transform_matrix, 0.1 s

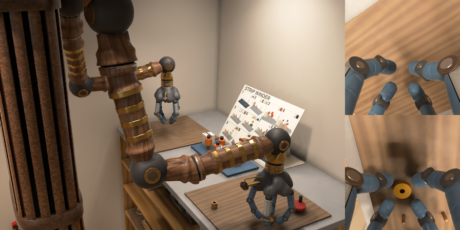R 550 -401 37, 0 0 -100, 77 63 0, 46, tips 0 -33 179, 33 0 179, 0 33 179, -33 0 179. L 551 392 108, 0 0 -100, -97 -25 0, 33, tips 0 26 178, 27 0 179, 0 -26 178, -27 0 179. Base. Camera -222 -1219 826, 41 83 -36, 89 -45 -1
right matrix: -0.634 0.774 -0.002 0.550 0.774 0.634 0.000 -0.401 0.001 -0.002 -1.000 0.037; gripper: 0.046; thumb: 0.000 -0.033 0.179; index: 0.033 0.000 0.179; middle: 0.000 0.033 0.179; ring: -0.033 0.000 0.179
left matrix: 0.251 -0.968 -0.001 0.551 -0.968 -0.251 0.000 0.392 0.000 0.001 -1.000 0.108; gripper: 0.033; thumb: 0.000 0.026 0.178; index: 0.027 0.000 0.179; middle: 0.000 -0.026 0.178; ring: -0.027 0.000 0.179
base: 0.000 0.000 0.000

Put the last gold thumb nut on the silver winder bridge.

right matrix: -0.633 0.774 0.000 0.549 0.774 0.633 -0.002 -0.401 -0.001 -0.001 -1.000 0.028; gripper: 0.034; thumb: 0.000 -0.025 0.179; index: 0.025 0.000 0.179; middle: 0.000 0.025 0.179; ring: -0.025 0.000 0.179
left index: 0.027 0.000 0.180; ring: -0.026 0.000 0.179
